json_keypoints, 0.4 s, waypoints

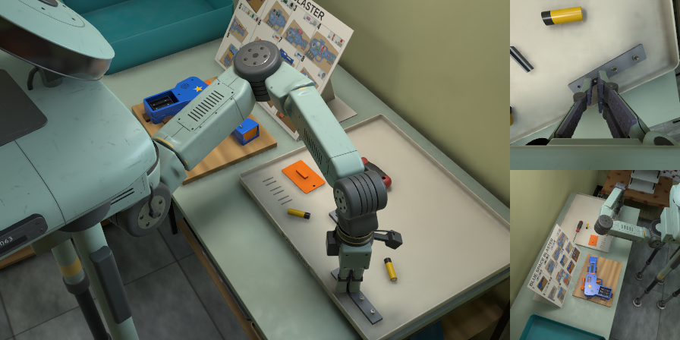R 493 -313 32, 0 0 -100, -63 -78 0, 8. Base. Camera -41 -734 1004, 43 56 -71, 78 -62 -3
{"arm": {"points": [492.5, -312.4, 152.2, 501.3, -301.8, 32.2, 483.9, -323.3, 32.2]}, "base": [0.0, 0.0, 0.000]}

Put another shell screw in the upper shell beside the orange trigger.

{"arm": {"points": [493.2, -306.5, 212.0, 499.4, -298.8, 92.0, 487.3, -314.7, 92.0]}}
